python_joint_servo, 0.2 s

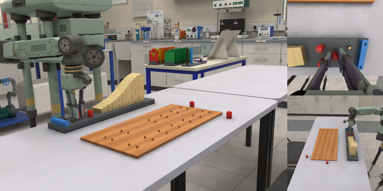R joints 114 96 -81 128 -80 93 15, 467 -285 795, 1 0 -100, -1 -100 0, 18. Torso joints 550. Base. Camera 1323 -924 1081, -63 75 -22, 77 64 -4
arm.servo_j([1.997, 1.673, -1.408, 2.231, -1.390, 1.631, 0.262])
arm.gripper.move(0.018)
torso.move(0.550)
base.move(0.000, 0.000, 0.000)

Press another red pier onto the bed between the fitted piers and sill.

arm.servo_j([1.996, 1.670, -1.414, 2.231, -1.397, 1.627, 0.262])
arm.gripper.move(0.008)
